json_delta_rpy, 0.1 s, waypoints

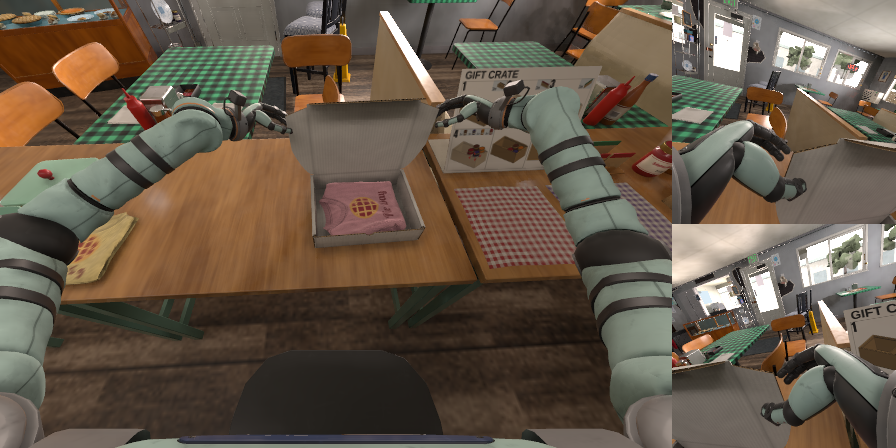R 680 -255 234, 9 86 -50, 99 -10 0, 37, tips 13 15 104, 18 64 105, 4 64 105. L 654 119 233, 21 -84 -50, -97 -24 0, 36, tips 13 -15 104, 17 -64 105, 3 -64 105. Base. Head 0 47. Camera 146 0 543, 57 0 -82, 0 -100 0

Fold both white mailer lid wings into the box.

{"right": {"position": {"x": 0.3, "y": 9.6, "z": -4.8}, "rotation": {"roll": 0.0, "pitch": -0.1, "yaw": -1.0}, "grip": 0.40, "thumb": {"thumb_x": 0.0, "thumb_y": 4.0, "thumb_z": 0.0}, "index": {"index_x": 0.0, "index_y": -2.5, "index_z": 0.0}, "middle": {"middle_x": 0.0, "middle_y": -1.3, "middle_z": 0.1}}, "left": {"position": {"x": -0.5, "y": -7.2, "z": -5.6}, "rotation": {"roll": 0.0, "pitch": 0.4, "yaw": -0.5}, "grip": 0.45, "thumb": {"thumb_x": 0.2, "thumb_y": 0.3, "thumb_z": 0.0}, "index": {"index_x": 0.0, "index_y": -0.1, "index_z": 0.0}, "middle": {"middle_x": 0.0, "middle_y": -0.1, "middle_z": 0.0}}, "base": {"forward": 0.0, "left": -0.9, "turn_left": 0.0}}
